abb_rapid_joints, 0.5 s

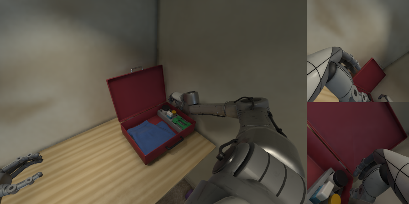R joints 14 77 -44 72 3 -6 68, 629 -718 1001, 31 -28 -91, 95 3 32, 29, tips 15 28 134, 25 73 135, 6 74 135, -11 74 132. L joints 36 66 -59 126 103 12 48, 555 89 1169, -7 -100 0, -100 7 -3, 59, tips 12 -13 134, 25 -88 136, 7 -88 135, -11 -89 132. Torso joints 886. Base. Head -41 36. Camera 121 -60 1601, 61 -54 -58, -66 -75 0
T_ROB_R: MoveAbsJ [14.4,76.8,-43.7,71.5,3.1,-6.0,68.4], vmax, fine, tool0;
T_ROB_R: g_MoveTo 28.9;
T_ROB_R: Set_thumb [14.9,28.4,134.4];
T_ROB_R: Set_index [24.9,73.5,135.5];
T_ROB_R: Set_middle [6.3,73.6,134.9];
T_ROB_R: Set_ring [-11.4,73.9,131.7];
T_ROB_L: MoveAbsJ [35.5,65.8,-59.4,125.8,102.5,12.5,48.4], vmax, fine, tool0;
T_ROB_L: g_MoveTo 59.0;
T_ROB_L: Set_thumb [12.4,-13.2,134.3];
T_ROB_L: Set_index [25.0,-88.4,135.5];
T_ROB_L: Set_middle [6.7,-88.5,135.4];
T_ROB_L: Set_ring [-11.1,-88.8,131.5];
Set_torso [886.2];
Set_base [0.0,0.0,0.0];
Set_head [-41.3,35.5];

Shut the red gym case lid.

T_ROB_R: MoveAbsJ [1.9,74.4,-22.3,84.6,-3.7,-11.7,71.5], vmax, fine, tool0;
T_ROB_R: g_MoveTo 29.8;
T_ROB_R: Set_thumb [15.2,28.0,134.5];
T_ROB_R: Set_index [25.3,73.7,135.8];
T_ROB_R: Set_middle [6.3,73.5,134.9];
T_ROB_L: MoveAbsJ [35.6,65.8,-59.4,125.7,102.6,12.5,48.4], vmax, fine, tool0;
T_ROB_L: g_MoveTo 59.1;
T_ROB_L: Set_thumb [12.8,-13.0,134.4];
T_ROB_L: Set_index [25.0,-88.3,135.5];
T_ROB_L: Set_ring [-11.1,-89.0,131.5];
Set_head [-41.2,35.5];
